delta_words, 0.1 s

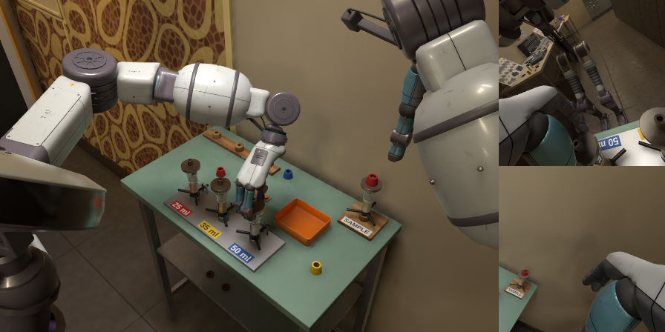R 261 389 551, 0 100 0, 75 0 66, 119, tips 21 -13 152, 30 130 154, 6 130 155. L -5 779 796, 2 100 -1, 47 0 88, 48, tips 21 -23 153, 34 -91 155, 9 -91 155. Base. Camera 934, -1 63 77, 100 2 0

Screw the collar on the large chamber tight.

R right 0 tipaway 0t500500500 L left 1 up 1 near 1 tipaway 1 cw 29 tipleft 1 close 15t500487498i499507499m500506499 B500500500
